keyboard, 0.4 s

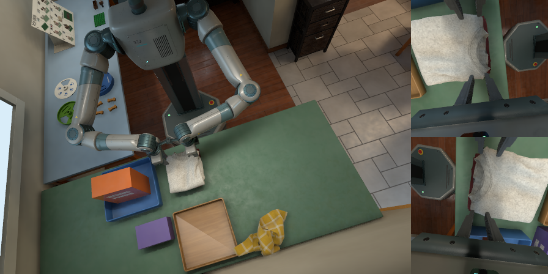R -404 1137 351, 0 100 -1, 24 0 -97, 32. L -239 1137 390, 0 100 0, -24 0 97, 32. Base. Camera 1244, -15 91 38, 99 16 0

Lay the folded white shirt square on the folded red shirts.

R> a4 r36 s15 z75 L> d12 r38 s8 z75
